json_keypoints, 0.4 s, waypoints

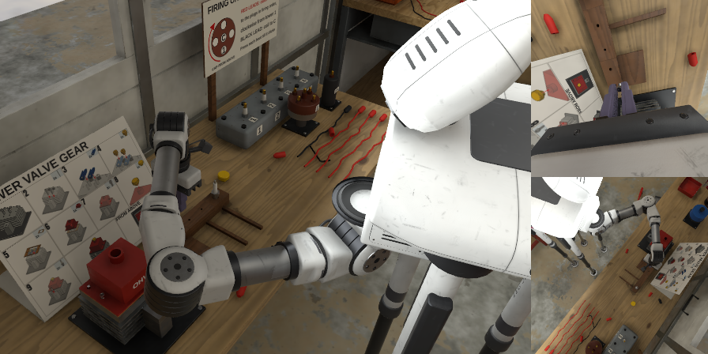R 666 -88 149, 0 -1 -100, -96 29 -1, 9. Base. Camera 256 667 957, 20 -74 -64, -95 -30 5
{"arm": {"points": [665.3, -86.6, 269.2, 679.4, -91.7, 149.3, 652.1, -83.5, 149.1]}, "base": [0.0, 0.0, 0.000]}

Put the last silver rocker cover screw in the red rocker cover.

{"arm": {"points": [675.2, 57.6, 317.6, 684.7, 54.9, 197.6, 665.5, 60.4, 197.6]}, "base": [-0.1, -0.2, 0.000]}
